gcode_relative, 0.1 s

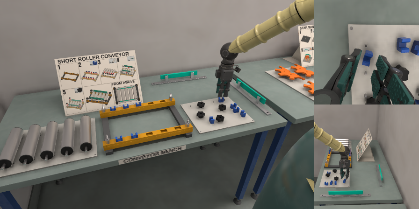R 790 -419 64, 0 0 -100, -89 45 0, 30. Base. Camera 67 340 659, 74 -37 -56, -45 -89 -2

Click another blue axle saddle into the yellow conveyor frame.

G91 G1 X-0.3 Y0.2 Z-2.6
